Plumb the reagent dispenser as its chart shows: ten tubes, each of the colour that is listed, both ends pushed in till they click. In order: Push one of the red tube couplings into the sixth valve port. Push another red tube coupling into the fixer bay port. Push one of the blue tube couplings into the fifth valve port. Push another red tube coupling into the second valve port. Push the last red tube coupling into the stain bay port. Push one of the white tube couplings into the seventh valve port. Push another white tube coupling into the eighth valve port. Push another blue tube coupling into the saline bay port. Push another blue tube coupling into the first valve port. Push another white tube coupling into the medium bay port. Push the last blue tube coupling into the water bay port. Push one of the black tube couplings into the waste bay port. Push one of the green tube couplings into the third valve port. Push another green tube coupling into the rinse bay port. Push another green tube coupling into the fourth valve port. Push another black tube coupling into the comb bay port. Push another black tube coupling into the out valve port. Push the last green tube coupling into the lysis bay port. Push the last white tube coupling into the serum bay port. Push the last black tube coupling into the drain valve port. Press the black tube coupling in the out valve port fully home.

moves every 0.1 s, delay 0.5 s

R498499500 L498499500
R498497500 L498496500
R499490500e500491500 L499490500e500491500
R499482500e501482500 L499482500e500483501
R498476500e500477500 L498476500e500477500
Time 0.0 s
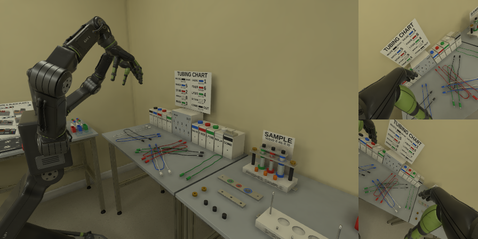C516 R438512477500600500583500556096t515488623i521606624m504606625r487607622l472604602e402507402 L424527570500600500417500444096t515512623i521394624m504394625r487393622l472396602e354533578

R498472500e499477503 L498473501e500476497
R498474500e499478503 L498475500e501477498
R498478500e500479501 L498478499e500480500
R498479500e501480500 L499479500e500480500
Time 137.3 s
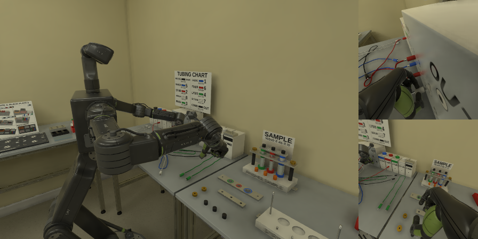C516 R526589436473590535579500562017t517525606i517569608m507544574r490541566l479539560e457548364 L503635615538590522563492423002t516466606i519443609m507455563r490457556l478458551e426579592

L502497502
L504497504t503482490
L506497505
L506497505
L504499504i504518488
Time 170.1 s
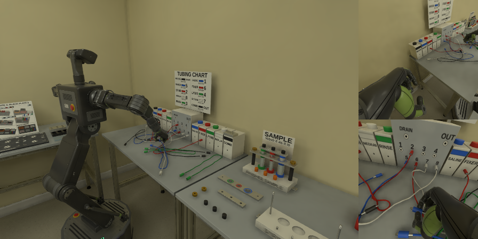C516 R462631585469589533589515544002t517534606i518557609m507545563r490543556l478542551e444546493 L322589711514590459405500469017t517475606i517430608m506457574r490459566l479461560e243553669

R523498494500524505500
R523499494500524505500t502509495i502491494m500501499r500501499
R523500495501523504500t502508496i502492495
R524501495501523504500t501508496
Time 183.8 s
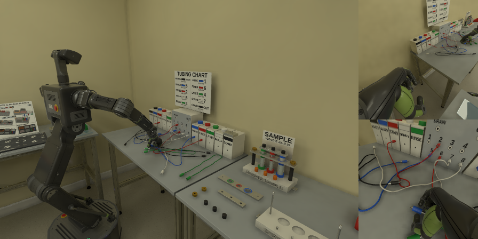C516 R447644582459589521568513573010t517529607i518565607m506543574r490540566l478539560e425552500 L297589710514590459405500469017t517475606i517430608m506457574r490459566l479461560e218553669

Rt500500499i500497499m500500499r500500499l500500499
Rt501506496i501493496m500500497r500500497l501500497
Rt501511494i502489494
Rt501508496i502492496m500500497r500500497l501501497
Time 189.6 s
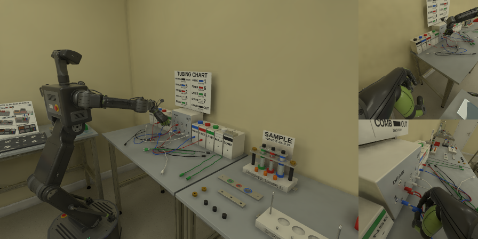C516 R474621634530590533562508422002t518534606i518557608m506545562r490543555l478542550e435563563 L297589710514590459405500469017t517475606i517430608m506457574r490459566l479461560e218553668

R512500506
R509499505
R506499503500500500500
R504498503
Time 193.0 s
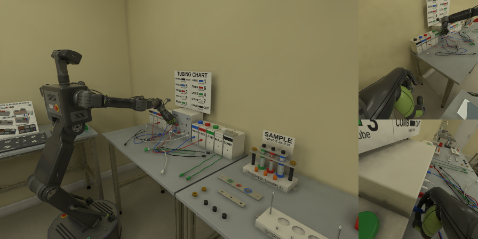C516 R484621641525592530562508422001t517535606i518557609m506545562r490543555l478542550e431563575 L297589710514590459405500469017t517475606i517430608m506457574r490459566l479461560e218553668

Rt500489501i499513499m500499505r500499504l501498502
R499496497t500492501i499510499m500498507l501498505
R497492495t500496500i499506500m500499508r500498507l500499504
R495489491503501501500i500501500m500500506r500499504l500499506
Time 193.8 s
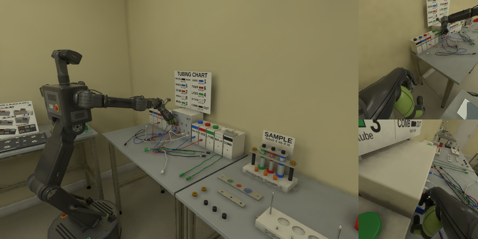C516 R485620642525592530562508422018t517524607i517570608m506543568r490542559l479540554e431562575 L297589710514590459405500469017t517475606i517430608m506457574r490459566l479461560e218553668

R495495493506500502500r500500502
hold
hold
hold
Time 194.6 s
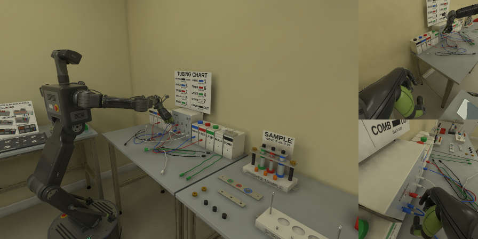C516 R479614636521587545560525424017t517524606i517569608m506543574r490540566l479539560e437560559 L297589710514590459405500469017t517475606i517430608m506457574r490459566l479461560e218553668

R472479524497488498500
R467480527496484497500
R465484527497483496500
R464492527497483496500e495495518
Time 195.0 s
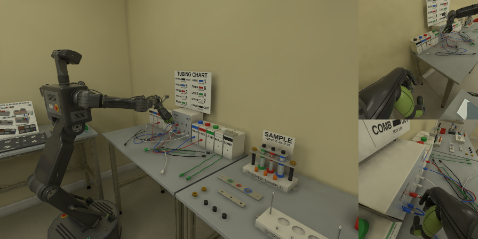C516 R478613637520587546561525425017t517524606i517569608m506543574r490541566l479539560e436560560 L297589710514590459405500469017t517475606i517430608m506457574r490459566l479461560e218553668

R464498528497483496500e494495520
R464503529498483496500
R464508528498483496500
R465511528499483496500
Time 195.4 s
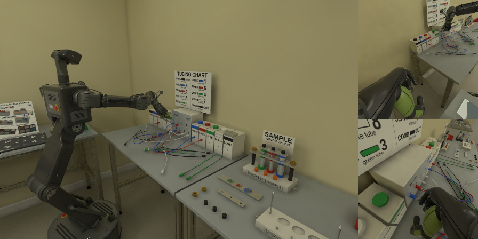C516 R465605648515588545575520437017t517524606i517569608m506543574r490541566l479539560e435557566 L297589710514590459405500469017t517475606i517430608m506457574r490459566l479461560e218553668

R467516528499484496500
R469521526499485496500e488508520
R471524525499485495500e487509520
R472528524500485496500e486513519
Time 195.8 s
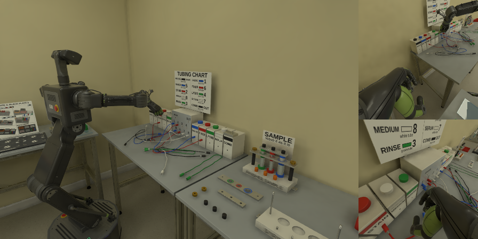C516 R449605661509589544589512457017t517524606i517569608m506543574r490541566l479539560e432557575 L297589710514590459405500469017t517475606i517430608m506457574r490459566l479461560e218553668

R474533522500487497500e485516518
R478533521501490497500
R481533518500493497500
R488525513500496499500
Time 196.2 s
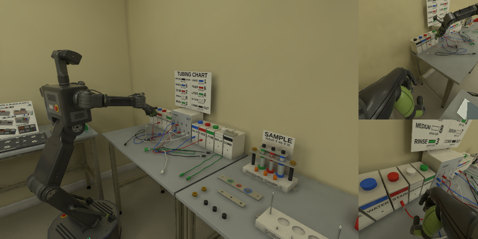C516 R434613673504590544598506480017t517524606i517569608m506543574r490541566l479539560e427561584 L297589710514590459405500469017t517475606i517430608m506457574r490459566l479461560e218553668

R494517508
R499507503501500500500
hold
hold
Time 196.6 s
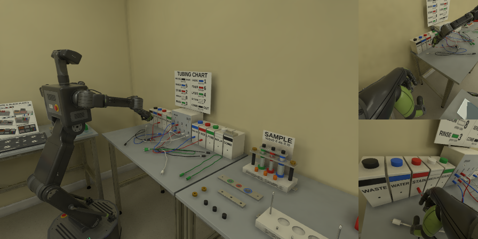C516 R423627684501590544600500497017t517524606i517569608m506543574r490541566l479539560e420568592 L297589710514590459405500469017t517475606i517430608m506457574r490459566l479461560e218553668

hold
R498511508500498500500
R496523517500496500500
R496524516
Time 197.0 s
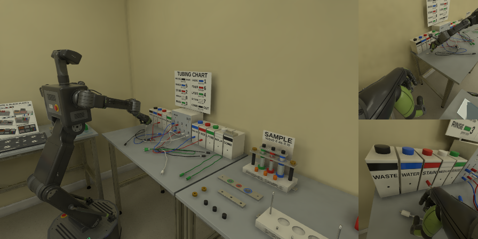C516 R421634687500590544600500500017t517524606i517569608m506543574r490541566l479539560e417571594 L297589710514590459405500469017t517475606i517430608m506457574r490459566l479461560e218553668

R499517511
R500511506
R500506502
R501502500
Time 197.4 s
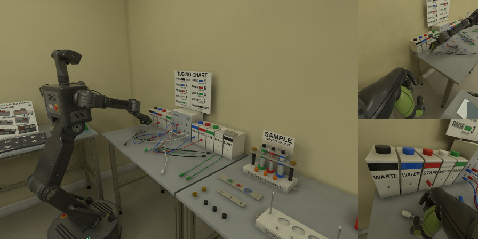C516 R420637690499590544600500502017t517524606i517569608m506543574r490541566l479539560e413574597 L297589710514590459405500469017t517475606i517430608m506457574r490459566l479461560e218553668

hold
R500500499
Re498497503
hold
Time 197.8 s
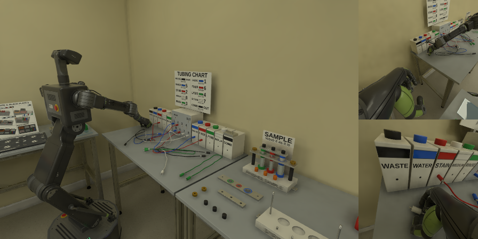C516 R420645695499590544600500503017t517524606i517569608m506543574r490541566l479539560e408578600 L297589710514590459405500469017t517475606i517430608m506457574r490459566l479461560e218553668

Rt500501500
Rt501505500i501495500
hold
R501499499i500495500
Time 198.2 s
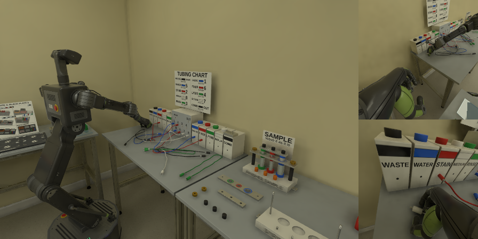C516 R420645695499590544600500503017t517524606i517569608m506543574r490541566l479539560e408577601 L297589710514590459405500469017t517475606i517430608m506457574r490459566l479461560e218553668

R501499499i500495500
Rt499502500i500495500
Rt500502500i501495500
R500498498t500503500i501495500
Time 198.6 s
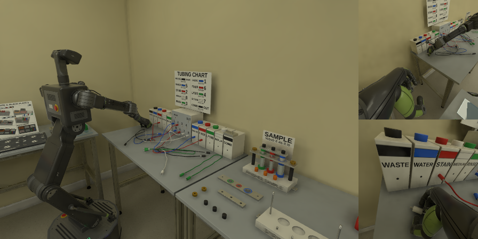C516 R420645695499590544600500503013t517527606i518566608m506543574r490541566l479539560e408577601 L297589710514590459405500469017t517475606i517430608m506457574r490459566l479461560e218553668

Rt500504500i501495500
Rt500501500i499500500
Rt500503498i500497497m500500499r500500499l500500499
Rt501507496i502493495m500500497r500500497l500500497
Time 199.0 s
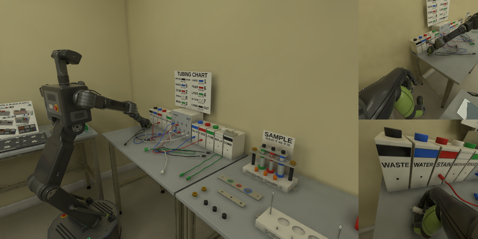C516 R420645695499590544600500503007t518530606i518560608m506543574r490541566l479539560e408577601 L297589710514590459405500469017t517475606i517430608m506457574r490459566l479461560e218553668

Rt501510495i502490494
Rt501508496m500500497r500500497l501500497
Rt501509496i502489495m500500497r500500497l501501498
Ri502490495m500500497l501501498
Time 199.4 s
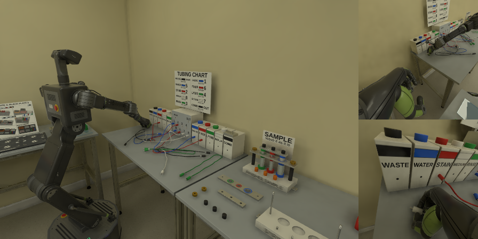C516 R420645695499590544600500503004t518532606i518558608m506543574r490541566l479539560e408577601 L297589710514590459405500469017t517475606i517430608m506457574r490459566l479461560e218553668

Rm500500497r500500497l500500498
Rt501510495m500500497l500500498
Ri501490495m500500497r500501497l500500498
hold
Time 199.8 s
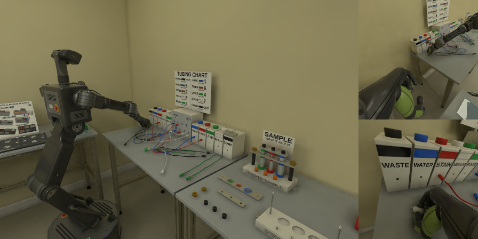C516 R420645695499590544600500503001t518534605i519557607m506543570r490540562l479539556e408577601 L297589710514590459405500469017t517475606i517430608m506457574r490459566l479461560e218553668

Rm500501498l500501498
R500493498t502514492i503486492m500501498r499501499
R500484498i503485491r499501499
R502470494t502516491i503484491m500501499l500501499
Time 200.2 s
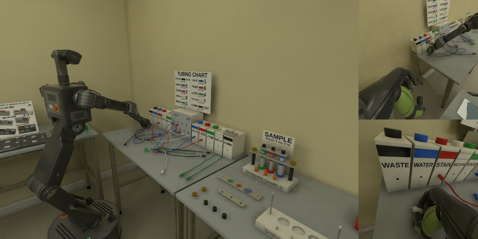C516 R420645695499590544600500503001t518534606i519557607m506543566r490540559l479540554e408577601 L297589710514590459405500469017t517475606i517430608m506457574r490459566l479461560e218553668

R505458489500502501500r500501499
R508457482500508504500e519478489
R511464475501515507500e517481489
R514476472501519509500
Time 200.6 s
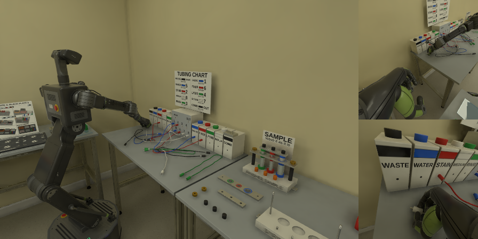C516 R420643695499590544600500503001t518534606i519557608m506544564r490542557l479541552e409575600 L297589710514590459405500469017t517475606i517430608m506457574r490459566l479461560e218553668

R516486470501520510500
R517493469502521510500
R516498469503522510500
R517501470504522510500e510503484
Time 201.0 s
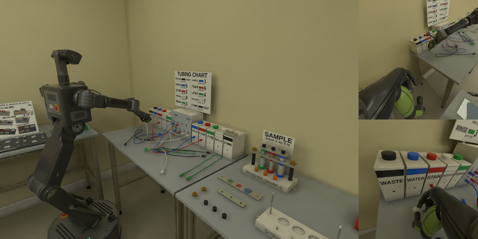C516 R422627689499590544600503495002t518534606i519556608m506545563r490543556l478542551e418567595 L297589710514590459405500469017t517475606i517430608m506457574r490459566l479461560e218553668

R518502470505522509500e510504483
R519504472505521508500e509505482
R520507474506521508500e507508484
R524511480506520507500e505507486
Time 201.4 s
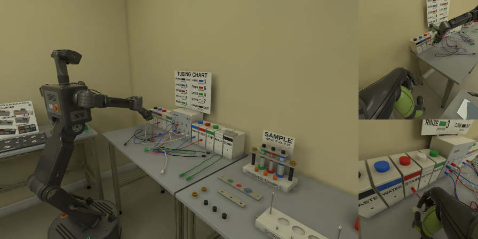C516 R429622677501588547592518466002t518534606i519556608m506545563r490543556l478542551e423567588 L297589710514590459405500469017t517475606i517430608m506457574r490459566l479461560e218553668

R529516487505517506500
R527515495504511504500
R520512502
R511507504
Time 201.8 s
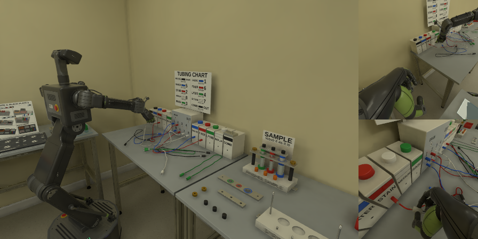C516 R438623665506585553573532440002t518534606i519556608m506545563r490543556l478542551e428569579 L297589710514590459405500469017t517475606i517430608m506457574r490459566l479461560e218553668

R504502501
hold
hold
R501499499
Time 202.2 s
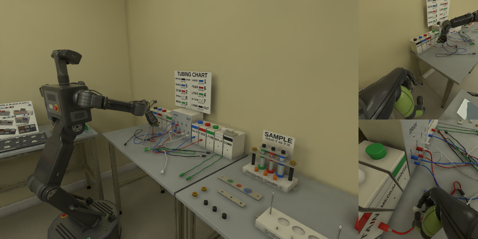C516 R449630662511582557556542429002t518534606i519556608m506545563r490543556l478542551e428572577 L297589710514590459405500469017t517475606i517430608m506457574r490459566l479461560e218553668

R506501503500501500500
R511503507
R513503508500501500500
R513502508
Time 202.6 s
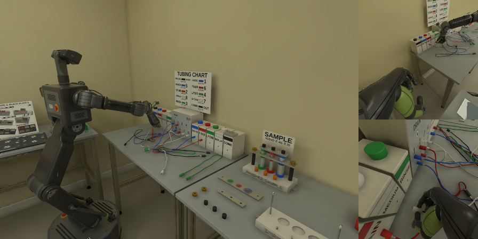C516 R451631663511582557557542429002t518534606i519556608m506545563r490543556l478542551e427572578 L297589710514590459405500469017t517475606i517430608m506457574r490459566l479461560e218553668

R511501507
R509500505
R506499503
R505498503
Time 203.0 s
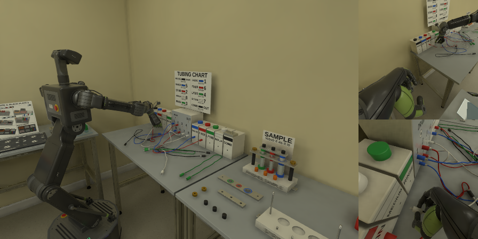C516 R455632665511582556556542428002t518534606i519556608m506545563r490543556l478542551e425573582 L297589710514590459405500469017t517475606i517430608m506457574r490459566l479461560e218553668

R504498502501501499500
R504499501
R503498502500500500500
R503497503t504516491
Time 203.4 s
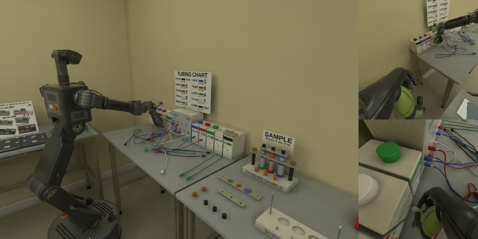C516 R459633668512582556555542428002t518534606i519556608m506545563r490543556l478542551e423572586 L297589710514590459405500469017t517475606i517430608m506457574r490459566l479461560e218553668

hold
hold
hold
hold
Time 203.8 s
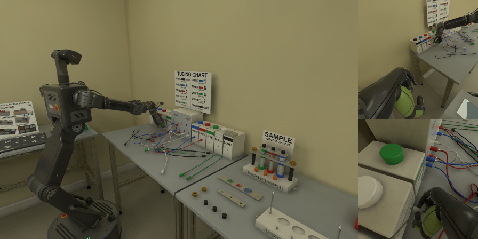C516 R460633670512582556555542428002t517534606i519556608m506545563r490543556l478542551e422572587 L297589710514590459405500469017t517475606i517430608m506457574r490459566l479461560e218553668

hold
hold
hold
R502497501
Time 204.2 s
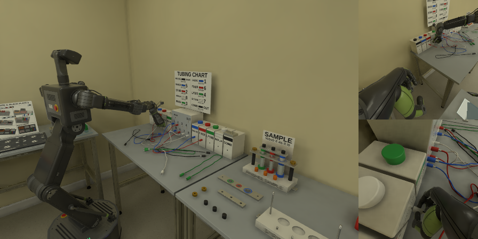C516 R460633670512582556555542428002t518534606i519556608m506545563r490543556l478542551e421572588 L297589710514590459405500469017t517475606i517430608m506457574r490459566l479461560e218553668

R503497502t503517490i503484489
R504497503
R505497504
R505498504i504484490
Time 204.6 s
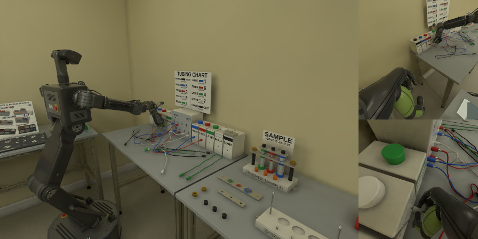C516 R460633670512582556555542428002t518534606i519556608m506545563r490543556l478542551e421572588 L297589710514590459405500469017t517475606i517430608m506457574r490459566l479461560e218553668

R504499503
hold
hold
hold
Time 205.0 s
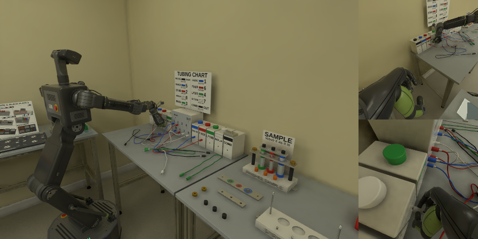C516 R461633671512582556555542428001t517534606i518557608m506545563r490543556l478542551e421572589 L297589710514590459405500469017t517475606i517430608m506457574r490459566l479461560e218553668

hold
hold
R502499500
R501499499
